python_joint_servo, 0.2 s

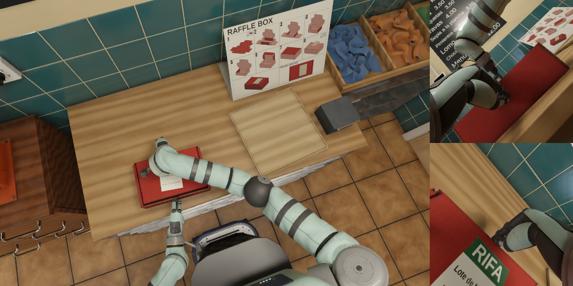R joints 67 -7 -43 53 163 97 -149, 550 115 75, -7 0 -100, 100 -5 -7, 0, tips 11 40 102, 18 38 104, 4 40 104. L joints -5 39 -48 125 100 46 -105, 365 123 48, 74 -20 -64, -62 17 -76, 0, tips 11 -36 104, 16 -41 105, 3 -39 104. Torso joints 310. Base. Camera 251 31 1010, 28 -10 -95, -33 -94 1
right.servo_j([1.174, -0.125, -0.755, 0.920, 2.848, 1.697, -2.604])
right.gripper.move(0.000)
right.move_thumb(0.011, 0.040, 0.102)
right.move_index(0.018, 0.038, 0.104)
right.move_middle(0.004, 0.040, 0.104)
left.servo_j([-0.090, 0.679, -0.832, 2.186, 1.743, 0.810, -1.828])
left.gripper.move(0.000)
left.move_thumb(0.011, -0.036, 0.104)
left.move_index(0.016, -0.041, 0.105)
left.move_middle(0.003, -0.039, 0.104)
torso.move(0.310)
base.move(0.000, 0.000, 0.000)

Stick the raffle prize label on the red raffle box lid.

right.servo_j([1.170, -0.123, -0.758, 0.928, 2.846, 1.704, -2.605])
right.move_thumb(0.017, 0.068, 0.084)
right.move_index(0.015, 0.018, 0.091)
right.move_middle(0.004, 0.030, 0.098)
left.servo_j([-0.089, 0.679, -0.832, 2.185, 1.745, 0.810, -1.828])
left.move_thumb(0.015, -0.054, 0.096)
left.move_index(0.017, -0.028, 0.099)
left.move_middle(0.004, -0.036, 0.102)
